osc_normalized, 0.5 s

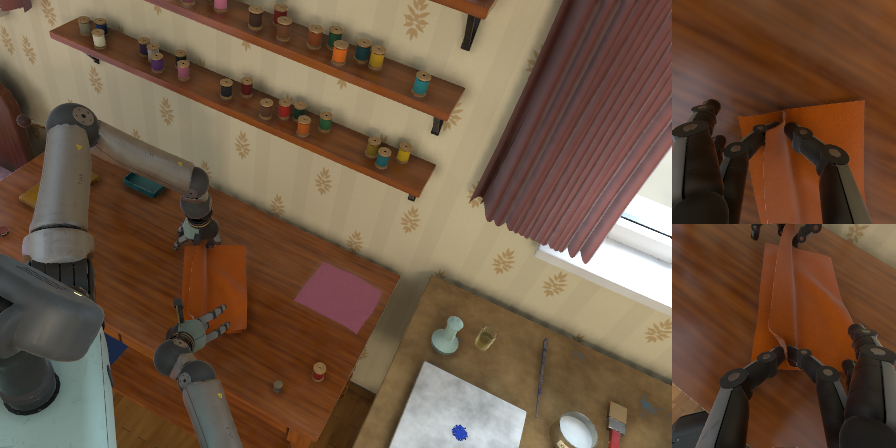R 307 352 818, 28 72 -64, 96 -14 26, 0, tips 0 -6 145, 23 78 145, 0 6 149, -23 78 145. L 380 609 814, 12 24 -96, 92 -39 1, 0, tips 0 9 146, 23 -78 145, 0 -9 148, -23 -78 145. Camera 225 -409 2016, 33 61 -72, 93 -33 15

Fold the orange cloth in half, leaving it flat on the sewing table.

[-0.063, 0.016, -0.004, 0.007, 0.014, -0.014, 1.00, 0.000, 0.000, 0.000, 0.000, 0.000, 0.000, 0.000, 0.000, 0.000, 0.000, 0.000, 0.000, 0.000, 0.000, 0.000, 0.000, 0.000, 0.000, 1.00, 0.000, 0.000, 0.000, 0.000, 0.000, 0.000, 0.000, 0.000, 0.000, 0.000, 0.000, 0.000]
